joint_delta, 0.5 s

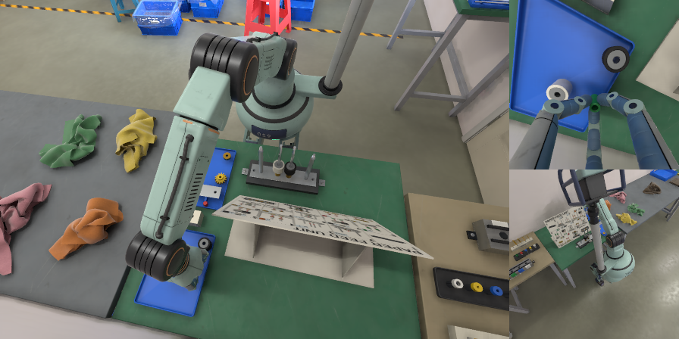R joints 11 41 66 2 61 -96, 593 -117 812, 0 0 -100, 11 99 0, 11, tips 0 -12 146, 13 6 146, -12 7 146. Torso joints 155. Base. Camera 626 71 1484, -47 -11 -88, -18 98 -3

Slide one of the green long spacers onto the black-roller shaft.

R526367627508510511489t500508496i489494494m509495495 B500500500
